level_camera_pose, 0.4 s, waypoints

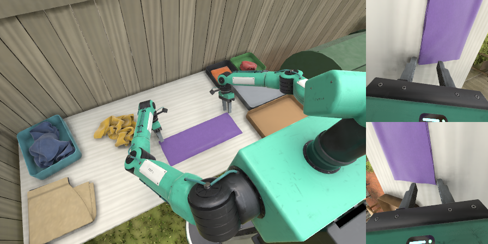R 308 1030 744, 18 83 -52, -37 55 75, 44. L -114 1032 535, 31 83 -46, 37 -55 -75, 44. Base. Camera 1067, 2 85 53, 100 -2 0
R577758436518583448463555575044 L472758384531583454537445425044 B500500500

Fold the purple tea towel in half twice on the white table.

R574748429508594467458533585076 L478749382521594474542467415076
